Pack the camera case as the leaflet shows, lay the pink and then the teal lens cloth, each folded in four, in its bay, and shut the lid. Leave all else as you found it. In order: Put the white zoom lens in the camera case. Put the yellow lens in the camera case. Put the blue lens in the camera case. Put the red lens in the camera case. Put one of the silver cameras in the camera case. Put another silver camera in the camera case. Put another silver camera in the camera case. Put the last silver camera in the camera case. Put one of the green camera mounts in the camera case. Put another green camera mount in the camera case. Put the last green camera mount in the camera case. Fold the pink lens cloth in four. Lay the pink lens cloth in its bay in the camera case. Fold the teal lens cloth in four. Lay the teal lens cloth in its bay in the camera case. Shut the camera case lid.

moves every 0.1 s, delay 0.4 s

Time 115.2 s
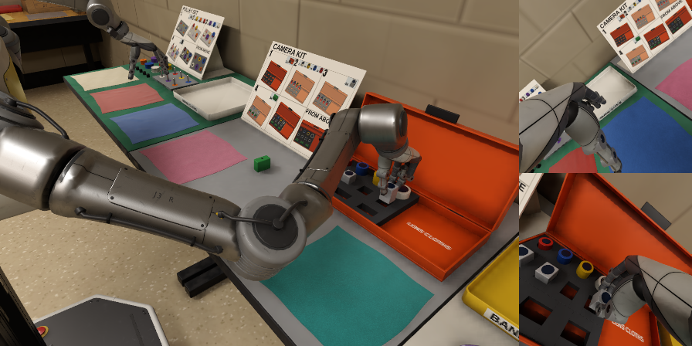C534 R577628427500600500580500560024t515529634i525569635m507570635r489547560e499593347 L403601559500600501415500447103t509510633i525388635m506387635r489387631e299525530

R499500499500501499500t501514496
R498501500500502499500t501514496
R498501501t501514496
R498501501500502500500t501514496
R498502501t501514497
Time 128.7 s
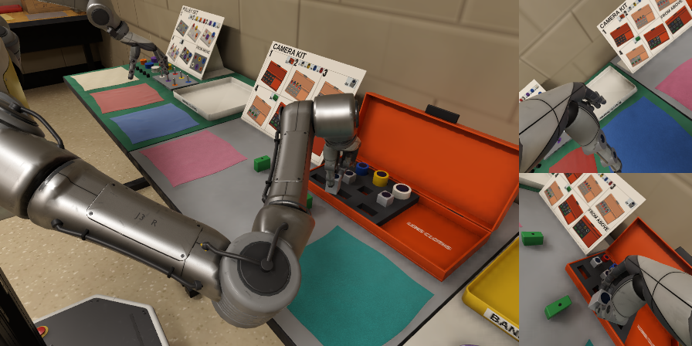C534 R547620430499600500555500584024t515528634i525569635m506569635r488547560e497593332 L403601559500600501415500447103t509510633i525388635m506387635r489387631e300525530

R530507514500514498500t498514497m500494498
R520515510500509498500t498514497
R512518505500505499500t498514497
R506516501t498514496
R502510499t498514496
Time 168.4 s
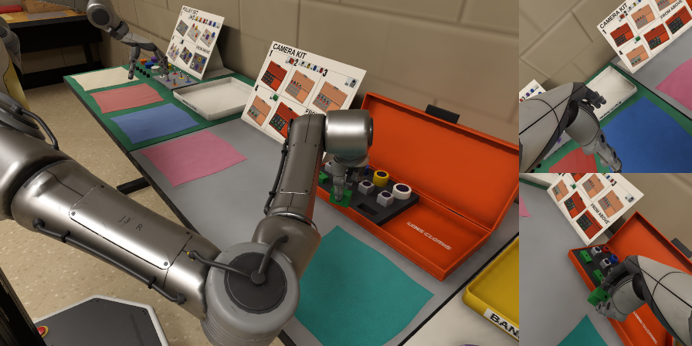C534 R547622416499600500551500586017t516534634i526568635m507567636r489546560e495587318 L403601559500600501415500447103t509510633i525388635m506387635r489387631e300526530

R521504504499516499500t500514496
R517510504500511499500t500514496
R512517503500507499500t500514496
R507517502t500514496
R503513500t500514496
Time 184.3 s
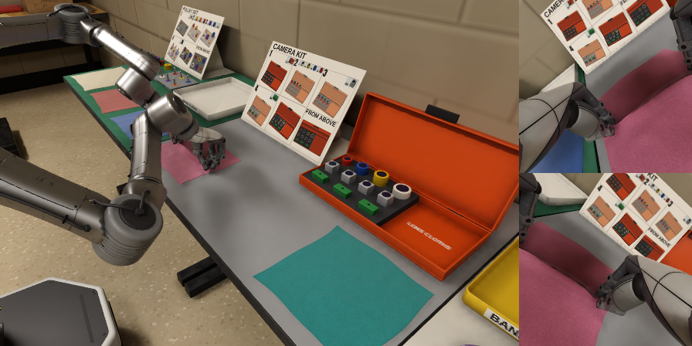C534 R462642476500600501579499561000t517539635i527554636m507555636r490543571e438611372 L432641515500600501421500439000t517460636i526446636m507446636r489456571e351559554

R499487499t505539478i491482491r500500497 L499487499t506457476r500499497
R499485499499500499500t505539478i491480490r500500497 L499484499t506457476r500499497
R499484500t505538478i492479490r500500497 L498484499t506457476r500499497
R499483500t505538479r500501497 L499484500t506457477r500499497
R499484500t505538479m498484490r500501497 L499485501t506457477
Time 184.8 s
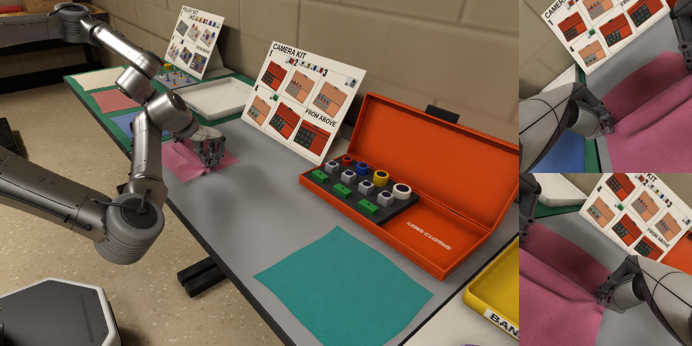C534 R462640475500600501579500561000t518546634i528554636m506552634r490544567e439610372 L432640515500600501421500439000t517457635i525445636m507446635r489456566e350558554

R499486499t505538479 L499487500t506457476r500499498
R499489499t505538478i492478489r500501498 L499490500t506457476r500499499
R500492499t505538478 L500493500500500499500t506457476
R500495500t505538478r499502499 L500495500t506457477
Rt505538478 Lt506457477
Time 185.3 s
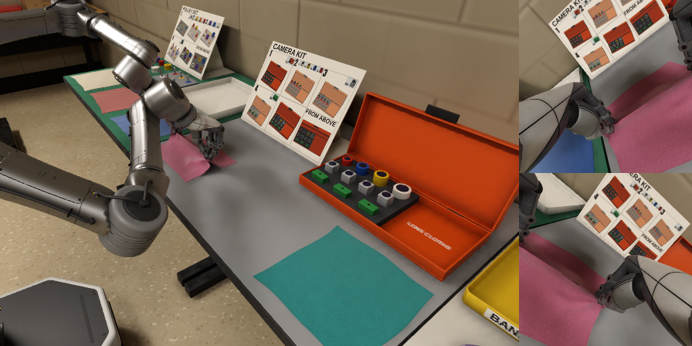C534 R462632475501600500579500561000t518547634i527554636m506552634r490544562e441607374 L432632515500600501421500439000t517457635i525444636m507447635r489455561e350553555

Rt505538478 Lt506457476
Rt505538478 Lt506457476
Rt505538478 Lt506457476
R500498499t505538478 L499498499t506457477
R500495498t505538478 L499495499t506457477
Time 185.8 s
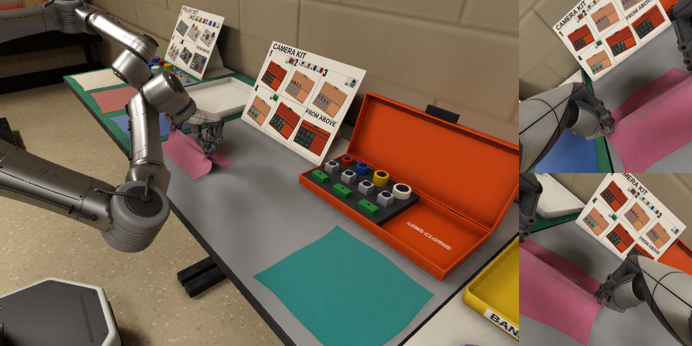C534 R462629476501600500579500561000t518547634i527555636m507553634r489547560e442606375 L432629515500600501421501438000t517457635i525444636m507447635r489454560e349551555

R500491498t505538478 L499491499t506457476
R500488498t505538478 L498487498t506457476
R501484499t505538478 L498483498t506457476
R501481499t505538478 L500481498500500501500t506457477
R501479498t505538478 L501479498t506457477
R501479497t505538478 L500478498t506457476
R500479497t505538478e507487501 L499478498t506457476
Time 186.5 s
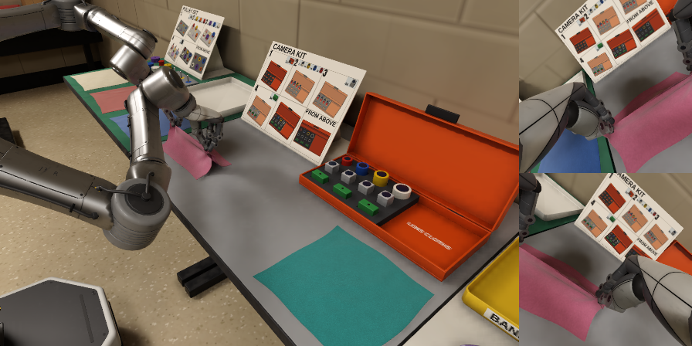C534 R462625475500600500579500561000t518547634i527555636m507553634r489547560e442604375 L432625514501600501421501438000t517457635i525444636m507447635r489454560e349549555

R500479497t505538478 L500479499t506457476
R500481497t505538478 L501482499t506457477
R500483498t505538478 L501485500t506457477
R500488498t505538478 L500489500t506457476
R500491499t505538478 L500492499t506457476
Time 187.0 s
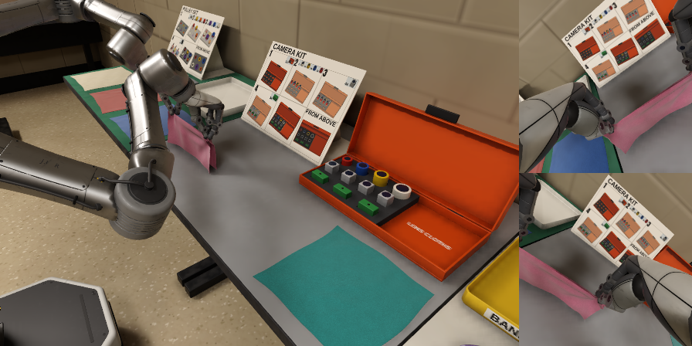C534 R463615474501600500579500561000t518547634i527555636m507553634r489547560e445599376 L432614513500600501421500438000t517457635i525444636m507447635r489454560e348543555

R500494499t505538478 L499494499t506457476
Rt505538478 L499497500500501500500t506457477
Rt505538478 Lt506457477
Rt505538478 Lt506457476
Rt505538478 Lt506457476
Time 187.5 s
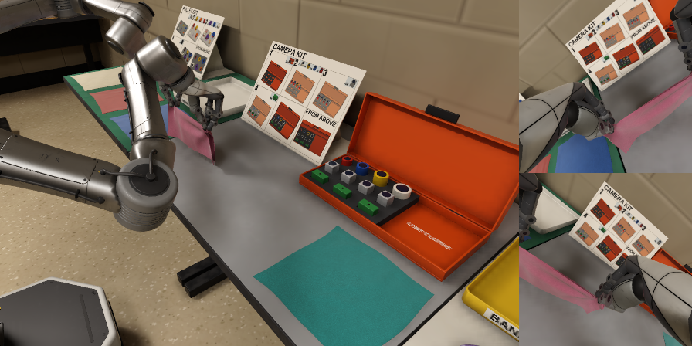C534 R463608474501600500579500561000t518547634i527555636m507553634r489547560e447595377 L433608513500600501421500438000t517457635i525444636m507447635r489454560e348540555

Rt505538478 Lt506457476
Rt505538478 Lt506457476
Rt505538478 Lt506457477
Rt505538478 Lt506457477
Rt505538478 Lt506457476
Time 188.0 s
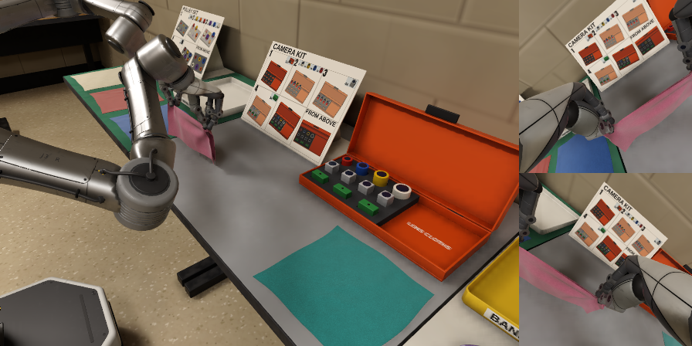C534 R463608474501600500579500561000t518547634i527555636m507553634r489547560e447595377 L433608513500600501421500439000t517457635i525444636m507447635r489454560e348539555

R500501500t505538478 L500501501t506457476
R501504501t505538478 L501503502t506457476
R503507503t505538478 L503506503t506457476
R504509505501500500500t505538478 L504508504501499500500t506457476
R507510506t505538478 L506511505t506457476
R509511507t505538478 L508512505t506457476
R510512508t505538478 L510513506t506457476
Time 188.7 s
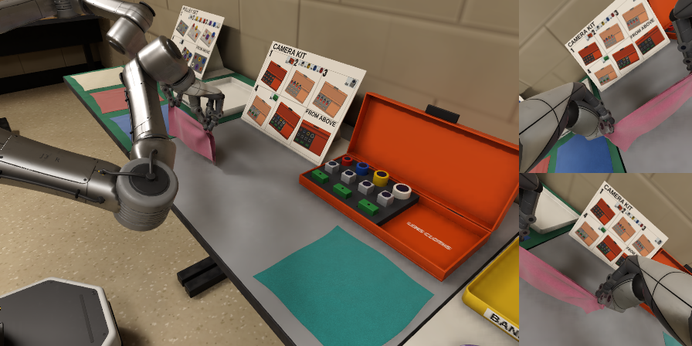C534 R463609474500600500579500561000t518547634i527555636m507553634r489547560e447595377 L433609513500600501421500439000t517457635i525444636m507447635r489454560e348540555

R510513509t505538478 L511512508t506457476
R511512509t505538478 L511512509t506457476
R510512509t505538478 L510512509t506457476
R510512509t505538478 L510512509t506457476
R510512509t505538478 L511512509t506457476
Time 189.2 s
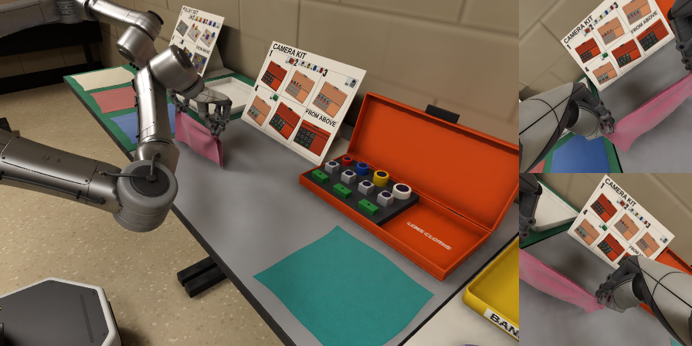C534 R468615478500600500579500561000t518547634i527555636m507553634r489547560e446597379 L438615517499600501421500438000t517457635i525444636m507447635r489454560e350543554

R511512509t505537478 L511512510t506457476
R512512509t505537478 L511512509t506457476
R512511509t505538478 L511511509t506457476
R511511508t505537478 L512511509t506457476
R511511508t505537478 L512511509t506457476
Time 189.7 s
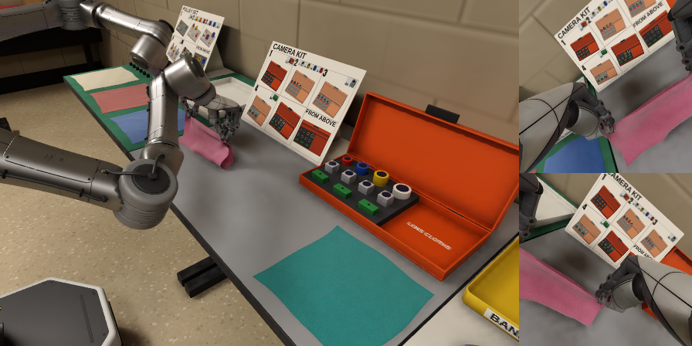C534 R474622483500600500579500561000t518547634i527555636m507553634r489547560e445599382 L444622522499600501421500438000t517457635i525444636m507447635r489454560e353548553

R511511509t505537479 L511511508t506457476
R511511509t505537479 L511512509t506457476
R511512508t505537478 L511512510t506457476
R511511508t505537478 L512512509t506457477
R511511509t505537478 L512511509t506457477
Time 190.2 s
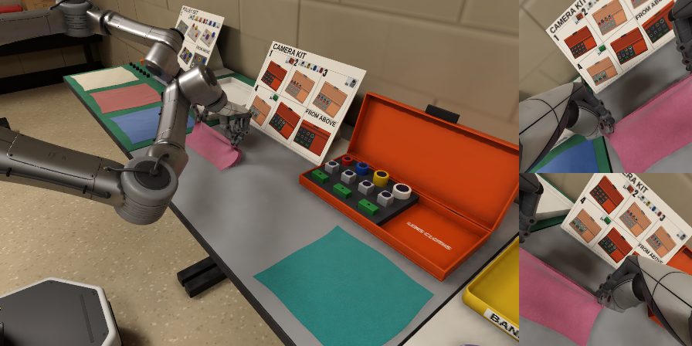C534 R481629488500600500579500561000t518547634i527555636m507553634r489547560e444600386 L451628527499600501421500438000t517457635i525444636m507447635r489454560e356553551

R511510509t505537479 L511511509t506457477
R510510508t505537479 L510510508t506457477
R509508507t505537479 L508508507t506457476
R507507505t505537478 L506506506t506457476
R505505504t505537478 L504505505t506457476
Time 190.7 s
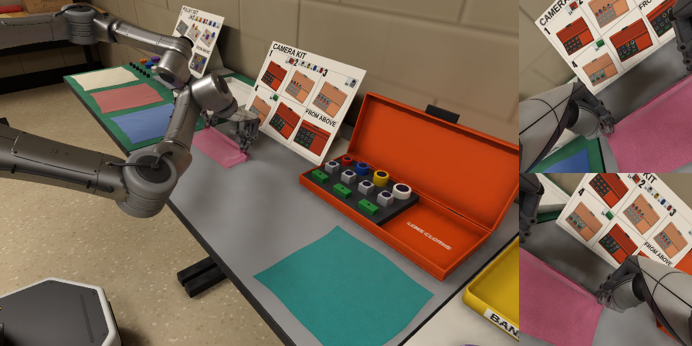C534 R487635493500600500579500561000t518547634i527555636m507553634r489547560e443600392 L458635532499600501421500438000t517457635i525444636m507447635r489454560e359558548

R503503503t505537479 L503503503t506457476
R502501501t505537479 L502501501t506457476
Rt505537478 L500500500t506457476
Rt505537478 Lt506457476
Rt505537478 Lt506457476
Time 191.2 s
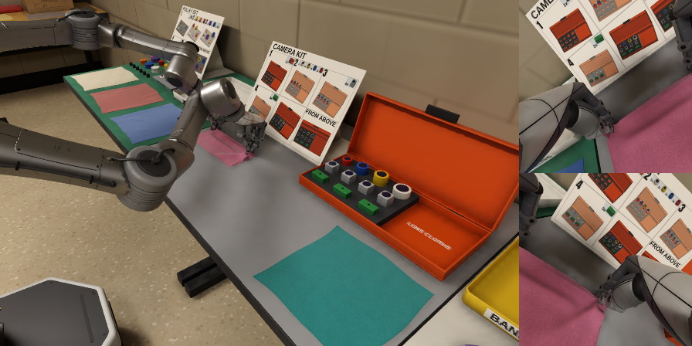C534 R492640496500600500579500561000t518547634i527555636m507553634r489547560e442600396 L462639535499600501421500438000t517457635i525444636m507447635r489454560e362562546

Rt505537479 Lt506457476
Rt505537479 Lt506457476
Rt505537478 Lt506457476
Rt504534482i493480491m498486491 Lt505461479i495519491m498516489r500500501
Rt501514492i497495497m499500497r501498504 L499498499t502481491i499504497m499502496r500501504
R499498500t497487500i500515500m501514501r501497507 Lt498508498i500485500m500483500r500501506
Rt496476501i500521500m500520501r500499506e502495502 Lt497521499i499479500m500482499r500503508
Rt495472501i498517498m500525501r500499506 L499498500t496525501i499478500m500477501r500502507
R499498499t497484500i499512499m500515500r500499505 L499497499t497515501i500489500m500488501
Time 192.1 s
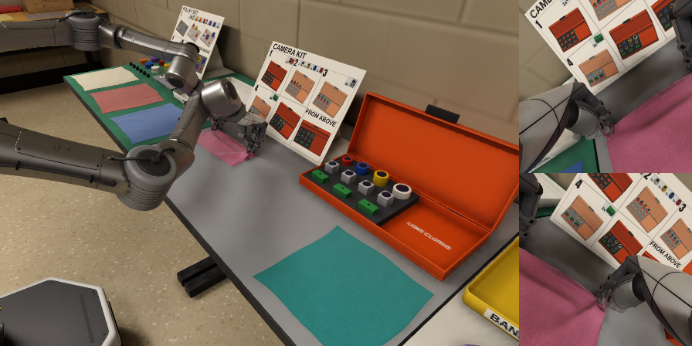C534 R492640497500600500579499561000t518547634i527555636m507553634r489547560e442600397 L462640536500600501421500438000t517457635i527445636m507446635r489454561e362562545

R498498499t499496500i499505500m500506501 L499497499t499504500r500500502
R499498499m500500501 L499497499
R499498499 Lm500501500
Ri500499500
hold
